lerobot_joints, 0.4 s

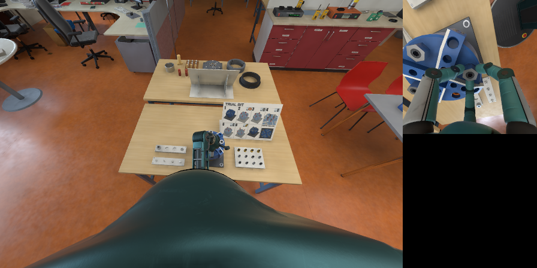R joints 6 6 102 -31 -82 -129, 443 -94 197, 1 0 -100, -50 86 0, 25, tips 0 -20 152, 19 11 152, -17 10 152. Torso joints 843. Camera 99 -6 964, 52 -5 -85, -9 -100 0
{"j1.pos": 5.9, "j2.pos": 5.6, "j3.pos": 102.1, "j4.pos": -31.5, "j5.pos": -82.5, "j6.pos": -128.8, "grip.pos": 17, "thumb_x.pos": 0.0, "thumb_y.pos": -20.2, "thumb_z.pos": 152.0, "index_x.pos": 18.6, "index_y.pos": 10.7, "index_z.pos": 151.6, "middle_x.pos": -17.4, "middle_y.pos": 10.0, "middle_z.pos": 151.6, "t1.pos": 843.3}

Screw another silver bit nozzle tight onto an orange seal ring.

{"j1.pos": 4.2, "j2.pos": 8.8, "j3.pos": 98.1, "j4.pos": -37.8, "j5.pos": -92.1, "j6.pos": -113.9, "grip.pos": 6, "thumb_x.pos": 0.0, "thumb_y.pos": -5.4, "thumb_z.pos": 144.8, "index_x.pos": 0.3, "index_y.pos": -0.3, "index_z.pos": 141.3, "middle_x.pos": -0.4, "middle_y.pos": 0.6, "middle_z.pos": 141.7, "t1.pos": 843.4}
